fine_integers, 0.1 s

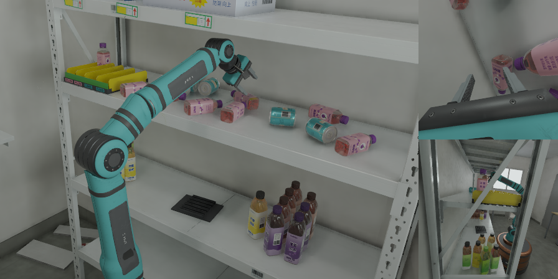R 603 -205 618, 68 -33 -65, -58 30 -76, 64. Base. Camera -874 -625 1043, 85 33 -40, 38 -92 5
60269,-20490,61812,-13113,21406,-9672,6379,0,0,0

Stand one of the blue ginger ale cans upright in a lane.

55925,-25827,61295,-16174,20143,-10853,6379,-1,-2,0
